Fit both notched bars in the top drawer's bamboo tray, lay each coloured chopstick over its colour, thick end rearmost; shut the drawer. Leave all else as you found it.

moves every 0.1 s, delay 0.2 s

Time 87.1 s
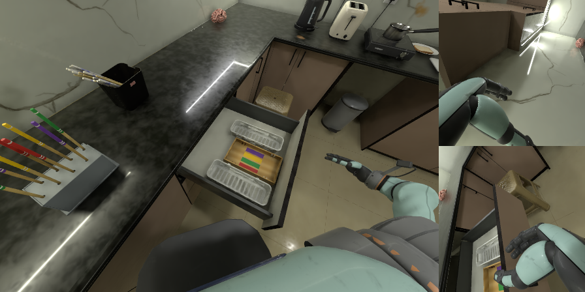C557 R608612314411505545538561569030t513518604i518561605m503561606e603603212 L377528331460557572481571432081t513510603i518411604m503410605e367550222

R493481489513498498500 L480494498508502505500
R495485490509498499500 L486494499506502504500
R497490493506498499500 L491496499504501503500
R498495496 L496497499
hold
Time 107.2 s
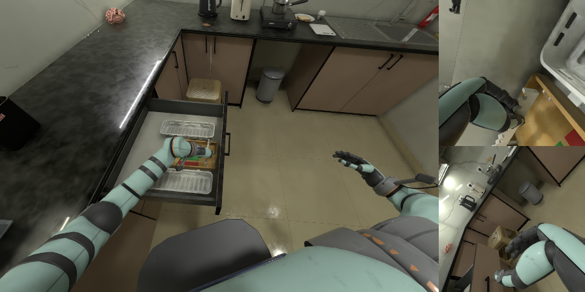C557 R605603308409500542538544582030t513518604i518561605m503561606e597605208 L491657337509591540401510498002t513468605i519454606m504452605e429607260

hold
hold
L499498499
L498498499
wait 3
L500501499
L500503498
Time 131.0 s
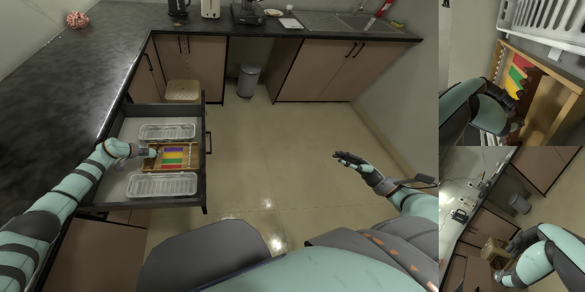C557 R605603309409500542538544582030t513518604i518561605m503561606e597605208 L428661339499588548400501496005t512470604i518453605m503452606e400599252

L500485499
L500491499
hold
Lt502487496m500505498
L500498499
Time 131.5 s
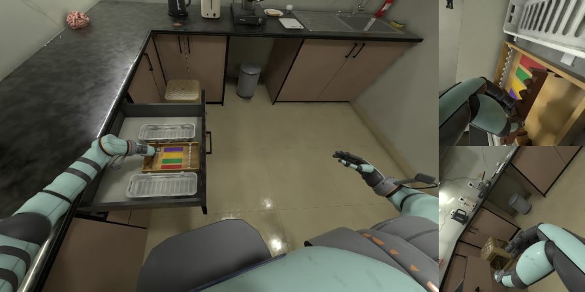C557 R605603309409500542538543582030t513518604i518561605m503561606e597605208 L428656339499588548400501496005t512470604i518453605m503452606e397597251

L500498499
L500499499499498498500
L501501499499497495500
L501501499498496494500
L501501499498496495500
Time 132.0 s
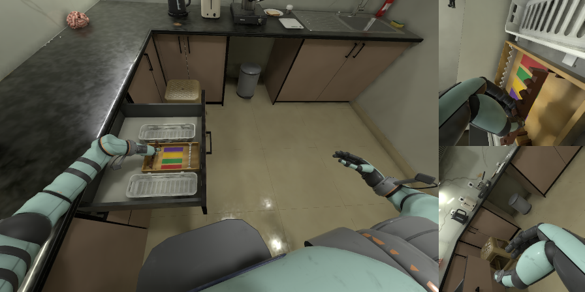C557 R605603309409500542538544582030t513518604i518561605m503561606e597605208 L429657339501588547400504493005t512470604i518453605m503452606e398598251

L501500499499498497500
hold
hold
L500500499
L499502499
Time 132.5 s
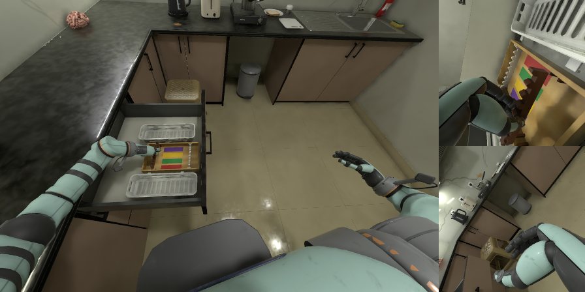C557 R605603309409500542538544582030t513518604i518561605m503561606e597605208 L429658339504589545401509490005t512470604i518453605m503452606e399599251

L499503499
L500503499500501501500
L500502500
L499500502
L499501501502500500500
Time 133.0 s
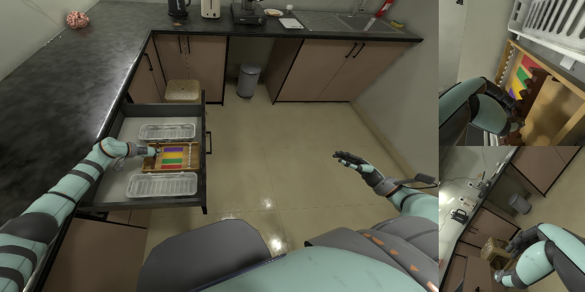C557 R605603309409500542538544582030t513518604i518561605m503561606e597605208 L429660339503589545401508491005t512470604i518453605m503452606e400599252

L499503499503499500500t503487495i499510496m501506497
L499504498504500500500
L499503498504500501500
L499502498
L499500498501500500500
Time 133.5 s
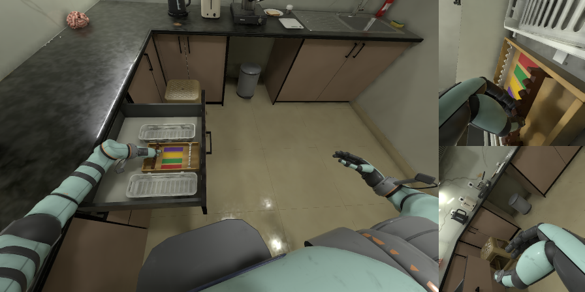C557 R605603309409500542538544582030t513518604i518561605m503561606e597605208 L428662339503587549401508491005t513470604i519454605m504452605e401600251

L500498499
hold
L500499499
L499504499502500501500m500505498
L499509499503500501500
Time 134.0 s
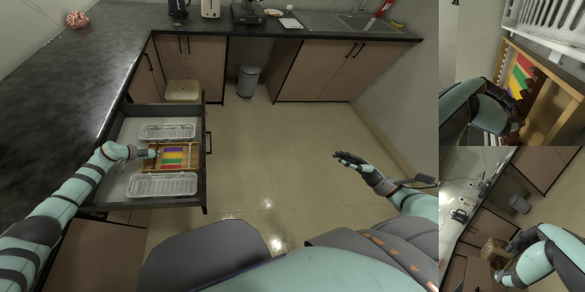C557 R605603309409500542538544582030t513518604i518561605m503561606e597605208 L428662339503586550401508491005t513470604i519454605m504452605e401601250

L499508498
L499504498501500500500
L499501499
hold
hold
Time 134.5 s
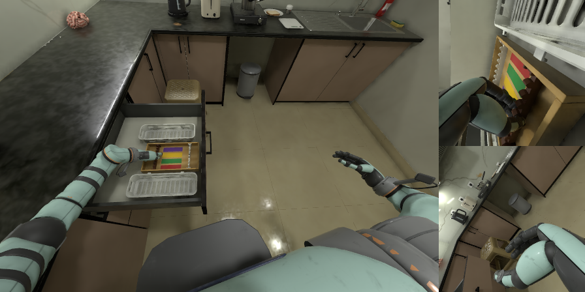C557 R605603309409500542538544582030t513518604i518561605m503561606e597605208 L428666339502585553401508491005t513470604i519454605m504452605e403602250

R493492505502498497500 Lt502490497i499507497m500504498
R485485512505496494500 L500498500t501497499i499503499m500501499
R478480519508493490500 Lt500501500i500499500m500499500
R473478524511490486500 L500497499t500501500i500499500m500499500
R473480523512490484500 L500488498t500501500i500498500m500498500
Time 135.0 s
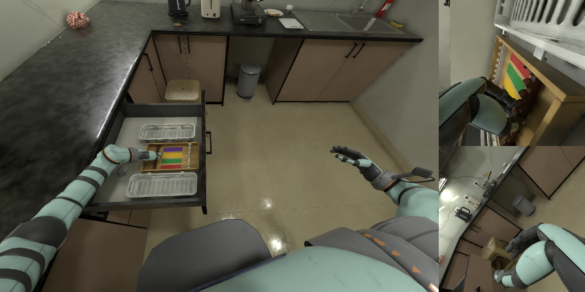C557 R599598314407506536536534587030t513518604i518561605m503561606e599606213 L428666339502585553401508491007t513472604i518453606m504451605e403602250

R475484520513490483500e504509529 L500477497500500501500t500502500i500498500m500497500
R477488517513489484500e502509529 L498466493498500504500t500506500i500493500m500494500
R478491515512489484500e503506527 L496458488495499508500i500493500m500494500e474482492
R479493513512489484500e502504526 L495455483492499511500t500503500e473475495
R479494513512489484500 L493456481491499513500
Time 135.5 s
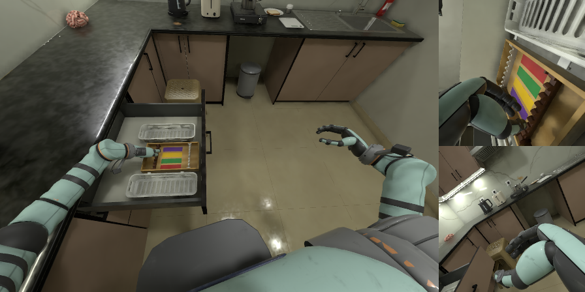C557 R585591324407529521522503597030t513518604i518561605m503561606e602610228 L427652336495587550400500490018t513477604i518446606m504446605e393597245

R479495513512490484500 L492457480491499514500i499499500
R480497512513490484500 L492457478490499514500m499500500
R480498511513489484500 L491456477490499514500
R480497510512489484500e498502524 L491455477490499514500
R480497509512489484500e497501524 L490455478490499514500
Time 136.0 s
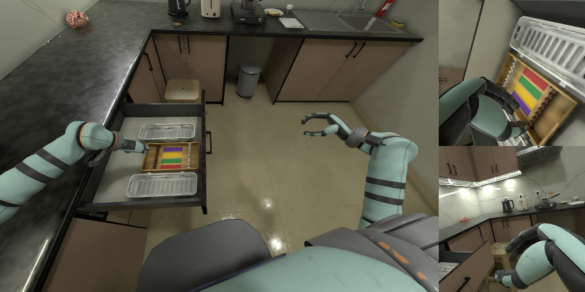C557 R574591330415551513501478597030t513518604i518561605m503561606e602611238 L423631326473589536404475490021t513477604i518444606m504444605e382583245

R480497509512490484500e498500523 L489456478490499514500
R479496508512490484500e499499523 L490457478490499514500
R478495508512489484500e499498524 L490457477491499514500
R478494508513489484500e498497524 L491457476491499514500
R478493507513489484500e498496524 L491457476490498514500
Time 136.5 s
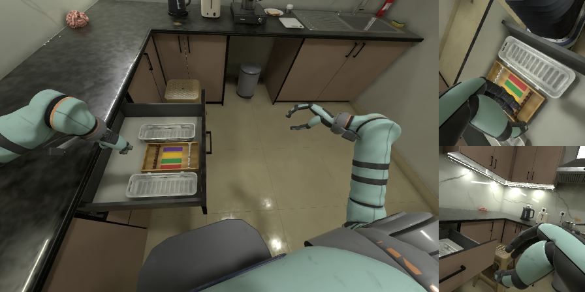C557 R563591335432572511472460587030t513518604i518561605m503561606e601611251 L417608313449584521414449495021t513477604i517444606m503444605e376562248

R477491507512490484500e499494526 L492457476490498514500
R476488508512490484500e499491529 L493457477491499513500
R477485508511491486500e499489529 L494463480493499511500
R479484506509492488500e500489527 L495470482494499509500
R483485504507494492500 L497477486495499506500
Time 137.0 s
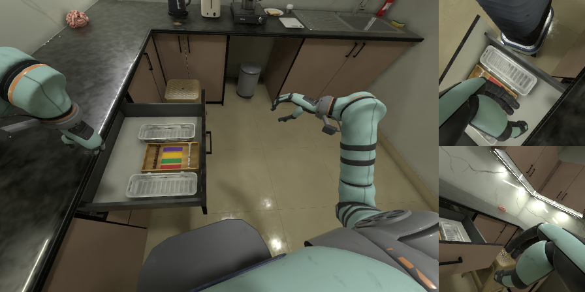C557 R551587340454587518442455568030t513518604i518561605m503561606e601608265 L412585300430570508429429503021t513477604i517444606m503444605e376542250

R488487502504496495500 L498484490496499504500
R494492500502498497500 L499491495
hold
R500498499
hold
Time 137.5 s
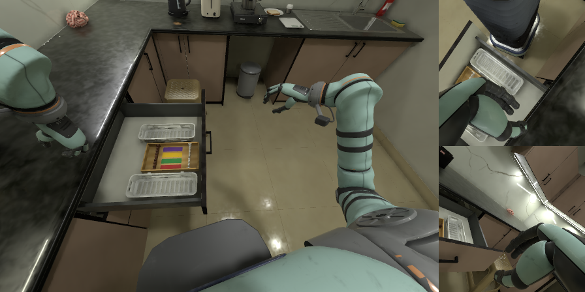C557 R545582343463590522431457559030t513518604i518561605m503561606e602603275 L411577295424565503436424507021t513477604i517444606m503444605e377533249

hold
B500500504
B500500511
B500500518
L499499498 B500500526
B500500534
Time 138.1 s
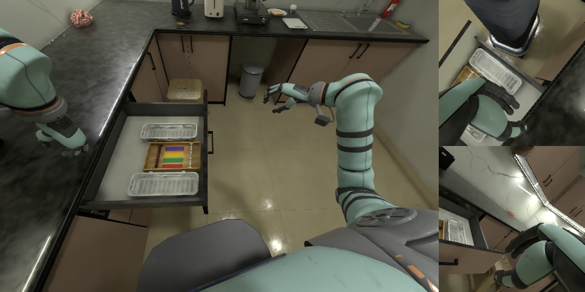C557 R545582343463590522432457559030t513518604i518561605m503561606e602603274 L411577295424565503436424507021t513477604i517444606m503444605e377533250

B500500541
B500500547
B500500553
B500500559
B500500565
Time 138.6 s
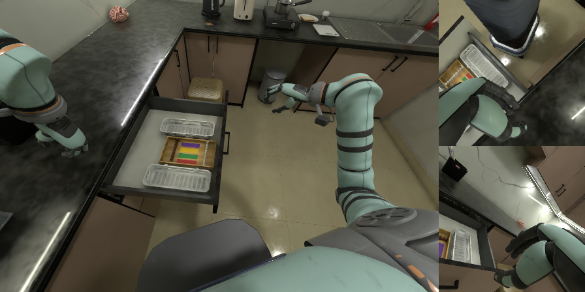C557 R545582343463590522432457559030t513518604i518561605m503561606e603603273 L411577295424565503436424507021t513477604i517444606m503444605e377533252

B500500569
B500500572
B500500576
B500500579
B500500580
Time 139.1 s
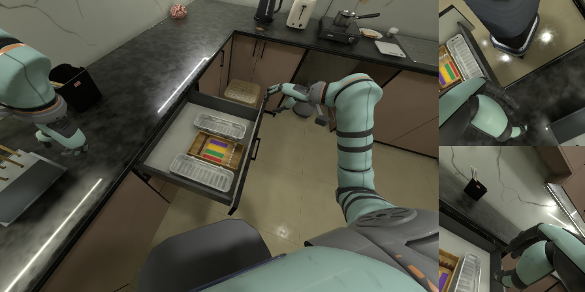C557 R545582343463590522431457559030t513518604i518561605m503561606e602603275 L411577295424565503436424507021t513477604i517444606m503444605e376533249

B500500581
B500500581
B500500581
B500500580
B500500577
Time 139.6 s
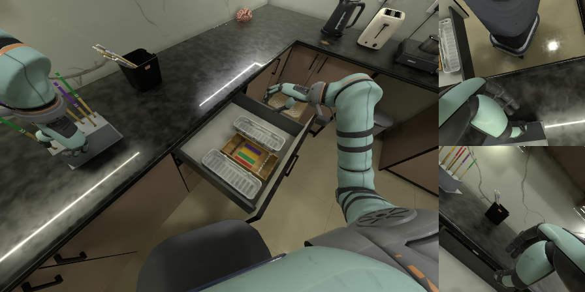C557 R545582342463590522431457559030t513518604i518561605m503561606e604603271 L411577295424565503436424507021t513477604i517444606m503444605e378533253

B500500575
B500500572
B500500567
B500500563
B500500557
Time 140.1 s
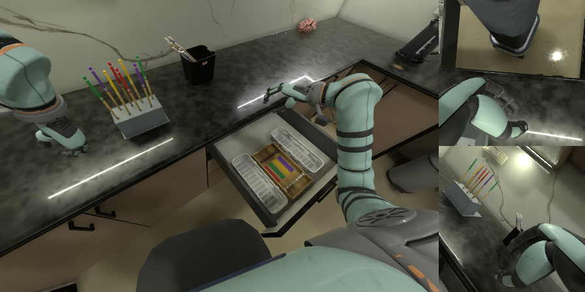C557 R545582343463590522431457559030t513518604i518561605m503561606e603603272 L411577295424565503436424507021t513477604i517444606m503444605e378533253

B500500552
B500500545
B500500538
B500500532
B500500524
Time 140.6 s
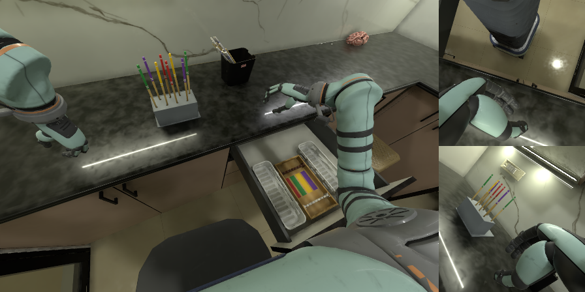C557 R545582343463590522431457559030t513518604i518561605m503561606e602603275 L411577295424565503436424507021t513477604i517444606m503444605e377533249

B500500516
B500500508
hold
hold
hold
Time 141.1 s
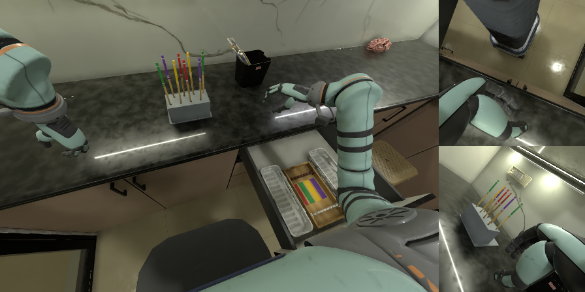C557 R545582343463590522431457559030t513518604i518561605m503561606e602603275 L411577295424565503436424507021t513477604i517444606m503444605e377533249

Rt500497501i500504501m500497498
Rt500489502i498513502m500485489
Rt500479500i496522500m501478474
Rt500476498i495522498m502480466
Ri497515497m501490472
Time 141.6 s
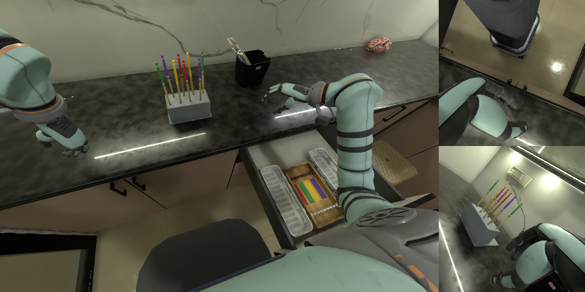C557 R545582343463590522432457559037t512511606i517570607m503551598e602603275 L411577295424565503436424507021t513477604i517444606m503444605e377533249

Rm501497485
Rm500499494
Rm500501496
R497499500502499500500t501506501i500498501
R485500504509495499500t501509499i500492501
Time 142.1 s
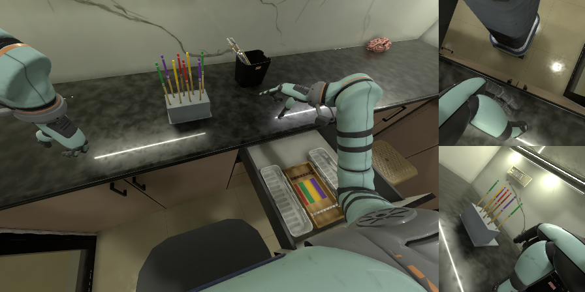C557 R545582343463590522432457559059t512490603i513589604m505535565e602603275 L411577295424565503436424507021t513477604i517444606m503444605e377533249

R473502509518492497500t500512494i499489496
R470503510522490497500t500512488i500488491
R472503507522489497500t500511488i500489487e464520502
R476502506522489497500t500511492i500490491e466517500
R478502506522490497500t501511496i501490495e470513499
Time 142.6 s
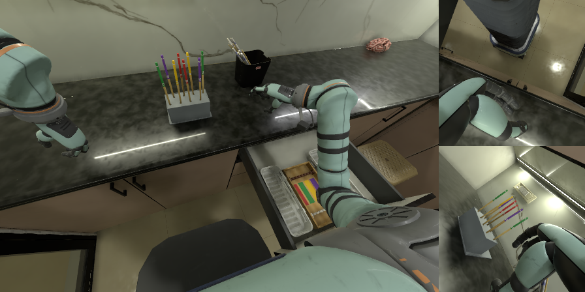C557 R532584347462582543422446532034t513508594i513572596m505537563e587611277 L411577295424565503436424507021t513477604i517444606m503444605e377533249

R478502506522490497500t501509498i501490498e472510498
R479502507522489497500t501510499i501490499e474508499
R480503507522489498500t500502500i500498499e476506500
R480504506522490497500t500506498i501493497m500500498e478506500
R480503506522490497500t500496500i501496500m501500500e480503502
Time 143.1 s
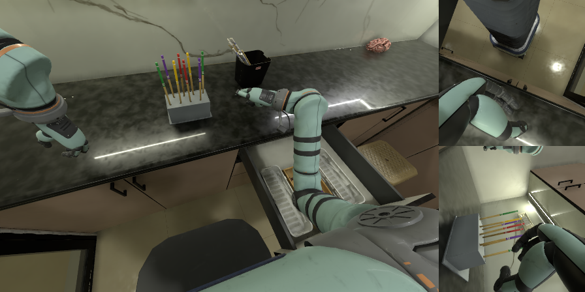C557 R520586353454560565417445492014t514521590i514558591m505537563e573617276 L411577295424565503436424507021t513477604i517444606m503444605e377533249

R480503507522489497500t500501500e481501504
R481503507522489497500t501501501i500499502m500500501
R481504507522490497500
R480504508522490497500t500503499i500496499e494496510
R479504508522489497500t501510496i502489495m500500497e497494513
